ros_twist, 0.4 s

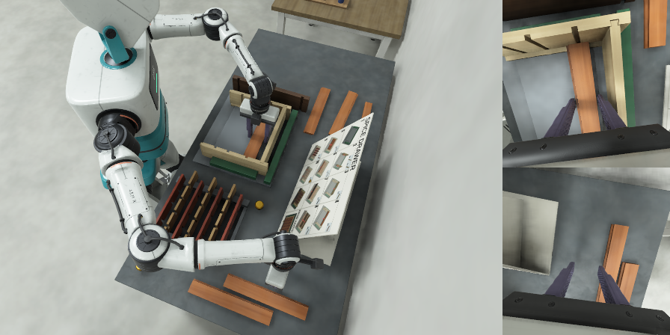R 438 -577 42, 0 0 -100, -50 -87 0, 57. L 465 -61 32, -1 0 -100, 87 -49 -1, 54. Base. Camera 326 -767 1021, 8 50 -86, 99 -15 0

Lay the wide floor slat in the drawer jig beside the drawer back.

right_twist: {linear: {x: 0.000, y: 0.000, z: 0.000}, angular: {x: 0.00, y: 0.00, z: 0.00}}
right_gripper: {position: 0.057}
left_twist: {linear: {x: -0.044, y: 0.024, z: 0.044}, angular: {x: 0.00, y: 0.00, z: 0.00}}
left_gripper: {position: 0.054}
cmd_vel: {linear: {x: 0.000, y: 0.000}, angular: {z: 0.000}}
